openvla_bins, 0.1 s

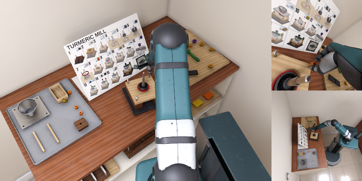R 70 -98 1246, 1 61 79, -3 -79 61, 3, tips 15 33 124, 16 58 125, 7 45 63. Base. Camera 1029, -1 -62 -78

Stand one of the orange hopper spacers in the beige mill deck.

128 129 130 128 128 128 1 128 128 128 128 128 128 128 128 128 128 128 128
